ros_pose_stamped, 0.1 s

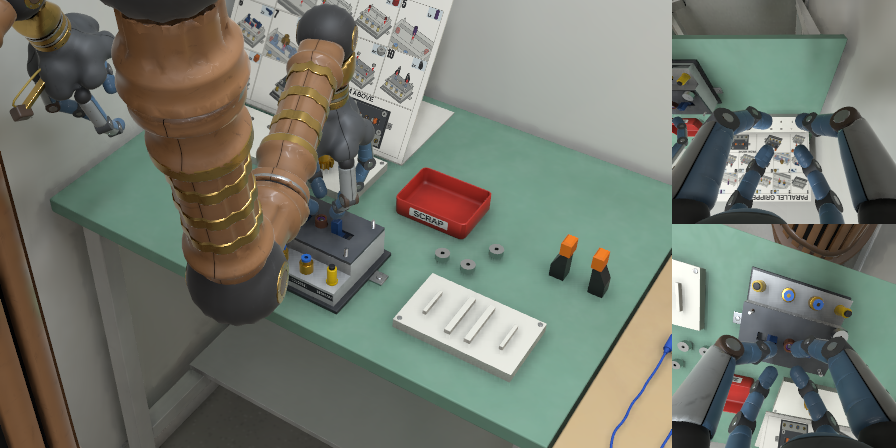R 532 4 109, 0 0 -100, 35 93 0, 33, tips 0 -27 179, 26 0 179, 0 26 179, -27 0 179. L 380 304 221, 46 7 -88, -72 61 -33, 50, tips 0 35 179, 35 0 179, 0 -35 179, -34 0 179. Base. Camera -348 -800 1102, 56 50 -66, 67 -74 0
right_pose: {position: {x: 0.5321, y: 0.0038, z: 0.1094}, orientation: {x: 0.180, y: 0.984, z: -0.002, w: 0.000}}
right_gripper: {position: 0.0330}
right_thumb: {thumb_x: 0.0000, thumb_y: -0.0265, thumb_z: 0.1786}
right_index: {index_x: 0.0261, index_y: 0.0002, index_z: 0.1789}
right_middle: {middle_x: -0.0002, middle_y: 0.0261, middle_z: 0.1786}
right_ring: {ring_x: -0.0267, ring_y: 0.0004, ring_z: 0.1786}
left_pose: {position: {x: 0.3803, y: 0.3040, z: 0.2208}, orientation: {x: -0.434, y: 0.869, z: -0.076, w: 0.228}}
left_gripper: {position: 0.0498}
left_thumb: {thumb_x: 0.0000, thumb_y: 0.0348, thumb_z: 0.1792}
left_index: {index_x: 0.0350, index_y: 0.0000, index_z: 0.1789}
left_middle: {middle_x: 0.0000, middle_y: -0.0346, middle_z: 0.1789}
left_ring: {ring_x: -0.0341, ring_y: 0.0000, ring_z: 0.1787}
base: {forward: 0.0000, left: 0.0000, turn_left: 0.000}

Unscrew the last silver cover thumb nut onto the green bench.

right_pose: {position: {x: 0.5061, y: 0.0364, z: 0.1088}, orientation: {x: 0.244, y: 0.970, z: 0.000, w: -0.003}}
right_thumb: {thumb_x: 0.0000, thumb_y: -0.0265, thumb_z: 0.1785}
right_index: {index_x: 0.0259, index_y: 0.0002, index_z: 0.1786}
right_middle: {middle_x: -0.0002, middle_y: 0.0260, middle_z: 0.1783}
right_ring: {ring_x: -0.0269, ring_y: 0.0005, ring_z: 0.1786}
left_pose: {position: {x: 0.3801, y: 0.3038, z: 0.2209}, orientation: {x: -0.433, y: 0.869, z: -0.076, w: 0.228}}
left_gripper: {position: 0.0491}
left_thumb: {thumb_x: 0.0000, thumb_y: 0.0345, thumb_z: 0.1783}
left_index: {index_x: 0.0349, index_y: 0.0000, index_z: 0.1785}
left_middle: {middle_x: 0.0000, middle_y: -0.0344, middle_z: 0.1784}
left_ring: {ring_x: -0.0344, ring_y: 0.0000, ring_z: 0.1784}
base: {forward: -0.0001, left: 0.0000, turn_left: 0.000}
